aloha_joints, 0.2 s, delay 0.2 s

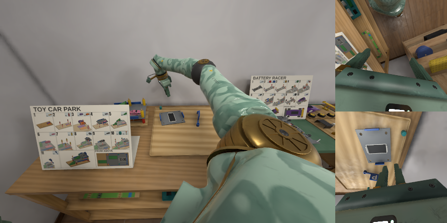R joints 109 56 -110 49 -128 110 -101, 528 -602 170, -15 -23 -96, 84 -54 0, 18. L joints 124 40 -97 124 143 -105 115, 386 138 263, -1 0 -100, -1 100 0, 110. Torso joints 276. Base. Head -54 39. Camera 142 -70 543, 46 -63 -62, -81 -59 0
[2.167, 0.701, -1.697, 2.157, 2.504, -1.834, 2.014, 1.00, 1.901, 0.979, -1.913, 0.862, -2.237, 1.928, -1.761, 0.17, 0.276, 0.000, 0.000, 0.000, -0.941, 0.672]

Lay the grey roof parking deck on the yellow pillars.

[2.166, 0.701, -1.697, 2.156, 2.504, -1.834, 2.012, 1.00, 1.900, 0.977, -1.913, 0.860, -2.237, 1.929, -1.761, 0.17, 0.276, -0.016, -0.015, 0.014, -0.941, 0.672]
